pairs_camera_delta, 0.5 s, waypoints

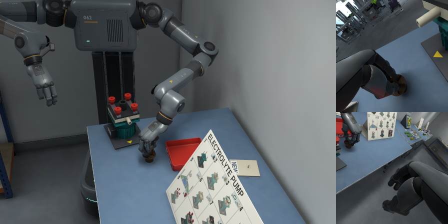R -450 -51 1475, -2 81 59, 53 50 -68, 36, tips 17 21 124, 26 73 124, 6 73 125, -13 41 66. L -76 147 1541, -2 81 58, 82 -32 48, 8, tips 16 -33 124, 24 -56 125, 6 -59 125, -13 -41 62. Base. Camera 1066, 2 -82 -58

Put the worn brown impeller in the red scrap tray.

R: position x=+0 y=+0 z=+0 rotation rx=+0.0 ry=+0.0 rz=+0.2 grip=-1 thumb thumb_x=+0 thumb_y=+0 thumb_z=+0 index index_x=+0 index_y=+0 index_z=+0 middle middle_x=+0 middle_y=+0 middle_z=+0 ring ring_x=+0 ring_y=+0 ring_z=+0 | L: position x=+0 y=-4 z=-3 rotation rx=+0.0 ry=+0.6 rz=+0.0 grip=-8 thumb thumb_x=+2 thumb_y=-17 thumb_z=-5 index index_x=-1 index_y=+8 index_z=-3 middle middle_x=+0 middle_y=+10 middle_z=-5 ring ring_x=+0 ring_y=-1 ring_z=-5 | base forward=+0 left=+0 turn_left=+0.0
